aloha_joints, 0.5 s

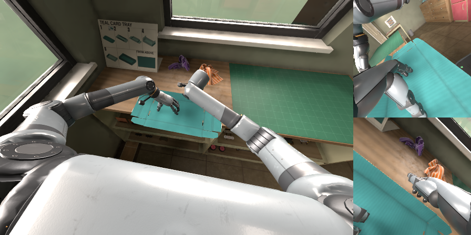R joints 42 18 -54 83 21 -79 61, 601 -2 842, -18 0 -98, 98 -2 -18, 0, tips 67 95 80, 27 81 105, 6 85 111, -16 79 105. L joints 34 56 -52 102 94 -55 -54, 496 135 816, -1 -4 -100, -3 100 -4, 96, tips 17 13 122, 29 -106 123, 6 -106 125, -18 -107 121. Torso joints 685. Base. Head 10 60. Camera 110 12 1423, 50 9 -86, 17 -98 0
[0.597, 0.978, -0.907, 1.777, 1.636, -0.961, -0.940, 1.00, 0.017, 0.013, 0.122, 0.029, -0.106, 0.123, 0.006, -0.106, 0.125, -0.018, -0.107, 0.121, 0.729, 0.320, -0.934, 1.449, 0.370, -1.379, 1.058, 0.00, 0.067, 0.095, 0.080, 0.027, 0.081, 0.105, 0.006, 0.085, 0.111, -0.016, 0.079, 0.105, 0.685, 0.000, 0.000, 0.000, 0.175, 1.048]

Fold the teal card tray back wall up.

[0.613, 0.951, -0.941, 1.742, 1.604, -0.972, -0.915, 1.00, 0.017, 0.011, 0.123, 0.029, -0.106, 0.123, 0.006, -0.113, 0.125, -0.018, -0.107, 0.121, 0.694, 0.317, -0.952, 1.454, 0.335, -1.360, 1.082, 0.00, 0.067, 0.095, 0.080, 0.027, 0.081, 0.105, 0.006, 0.085, 0.111, -0.016, 0.078, 0.105, 0.684, 0.000, 0.000, 0.000, 0.172, 1.046]
